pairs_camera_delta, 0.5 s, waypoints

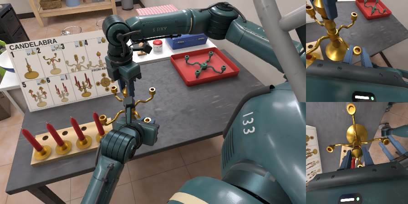R -86 -34 622, 3 70 71, 70 50 -52, 32. L -18 63 604, 27 -16 95, 95 20 -24, 23. Base. Camera 635, -3 -70 -71

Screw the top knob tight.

R: position x=+0 y=+0 z=+0 rotation rx=+1.0 ry=+15.6 rz=+16.2 grip=-5 | L: position x=+0 y=+0 z=+0 grip=-22
